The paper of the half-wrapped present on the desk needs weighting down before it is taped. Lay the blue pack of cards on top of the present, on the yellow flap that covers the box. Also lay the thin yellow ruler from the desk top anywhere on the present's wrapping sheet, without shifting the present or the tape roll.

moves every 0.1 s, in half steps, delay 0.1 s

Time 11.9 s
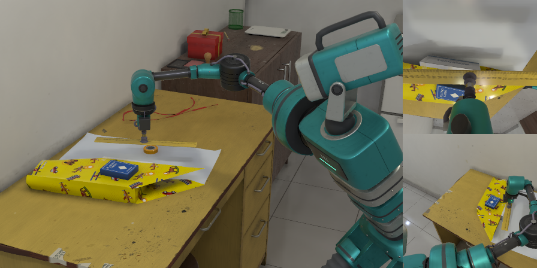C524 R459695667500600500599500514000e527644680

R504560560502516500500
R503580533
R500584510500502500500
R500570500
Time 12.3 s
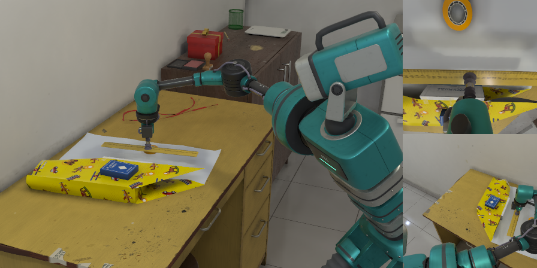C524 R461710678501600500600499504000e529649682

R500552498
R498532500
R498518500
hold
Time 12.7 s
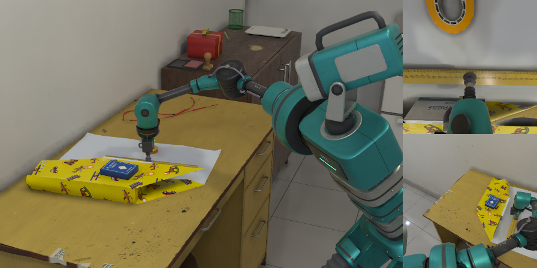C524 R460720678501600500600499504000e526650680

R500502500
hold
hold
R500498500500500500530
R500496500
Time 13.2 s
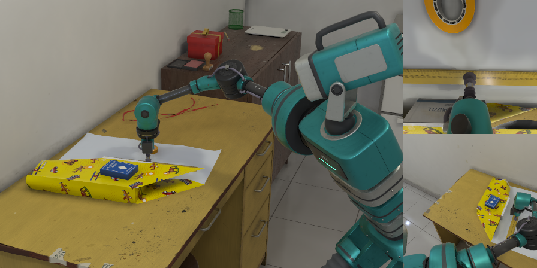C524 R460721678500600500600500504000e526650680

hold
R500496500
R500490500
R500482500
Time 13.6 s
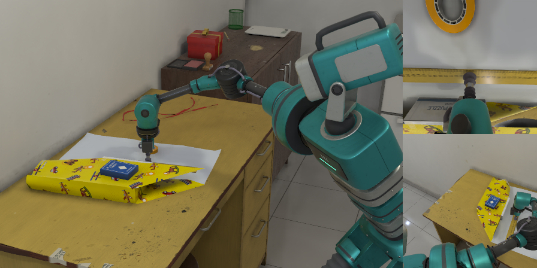C524 R460720678500600500600500504040e526650680

R500464498
R502448498
R507432497
R514422493
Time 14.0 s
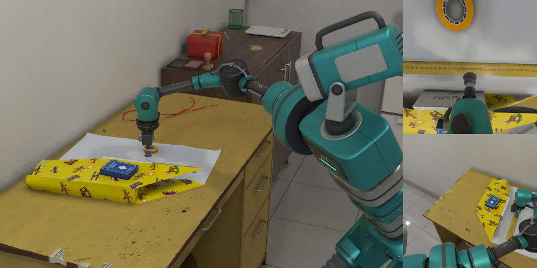C524 R461712678500600500600500504040e528649682

R524420484
R531424480
R531436480e516530509
R528452483e513516507
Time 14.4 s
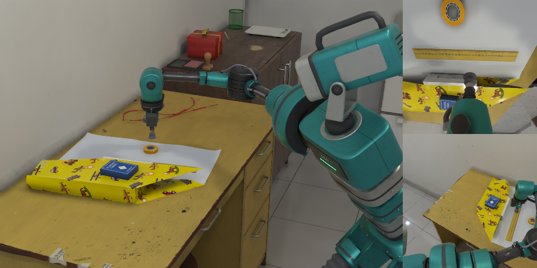C524 R465695674499600500600501504040e534655685

R518474491
hold
R500498500500500500500
hold
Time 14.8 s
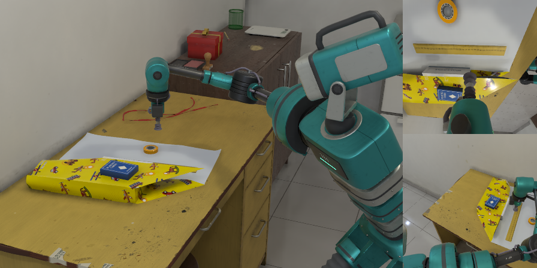C524 R469688672500600500600500504040e536658686

hold
hold
hold
hold
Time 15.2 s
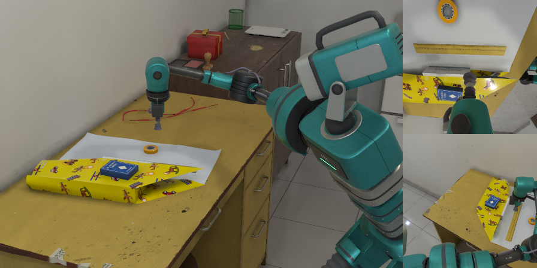C524 R469688672500600500600500504040e536658686

hold
hold
hold
hold
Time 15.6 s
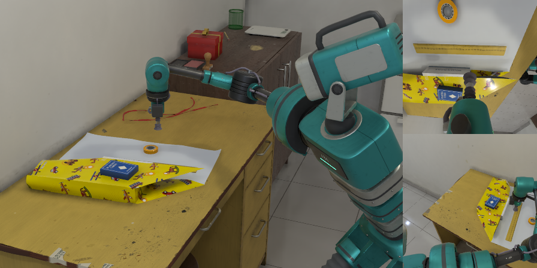C524 R469688672500600500600500504040e536658686

done
